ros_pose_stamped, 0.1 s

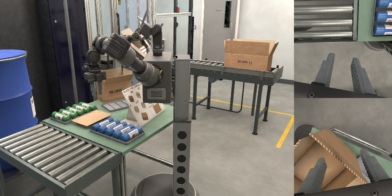R 408 -786 301, 1 -10 -99, -99 -12 0, 62. L 363 365 390, 0 0 -100, -70 -71 0, 30. Base. Camera -83 1700 826, 12 -94 -32, -99 -12 -2
right_pose: {position: {x: 0.4085, y: -0.7864, z: 0.3007}, orientation: {x: 0.748, y: -0.662, z: 0.037, w: 0.035}}
right_gripper: {position: 0.0618}
left_pose: {position: {x: 0.3627, y: 0.3652, z: 0.3900}, orientation: {x: 0.925, y: -0.379, z: -0.001, w: 0.000}}
left_gripper: {position: 0.0302}
base: {forward: 0.0000, left: 0.0000, turn_left: 0.000}

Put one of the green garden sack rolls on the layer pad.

right_pose: {position: {x: 0.4082, y: -0.7858, z: 0.3014}, orientation: {x: 0.748, y: -0.662, z: 0.038, w: 0.035}}
left_pose: {position: {x: 0.3612, y: 0.3659, z: 0.3903}, orientation: {x: 0.925, y: -0.379, z: 0.000, w: 0.000}}
base: {forward: -0.0196, left: -0.0005, turn_left: 0.056}
